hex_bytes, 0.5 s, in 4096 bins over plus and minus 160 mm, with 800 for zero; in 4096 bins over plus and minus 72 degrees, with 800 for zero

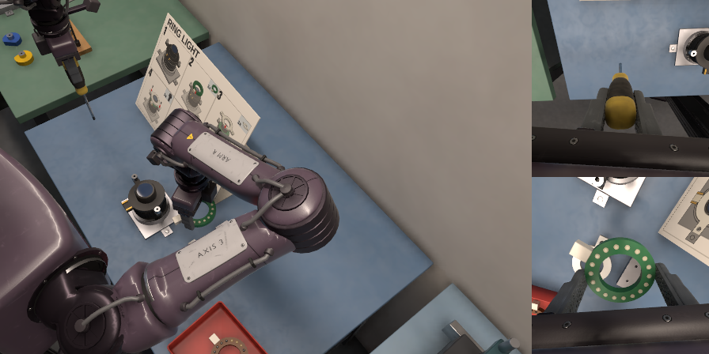R -117 917 489, 0 100 0, 36 0 93, 80. L -400 757 742, 0 100 0, 49 0 -87, 28. Base. Camera 1937, 3 85 53, 100 -4 0

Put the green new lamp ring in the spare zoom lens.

CAD85A8157FB7FC78B5408027F9803800800800FFF800800800
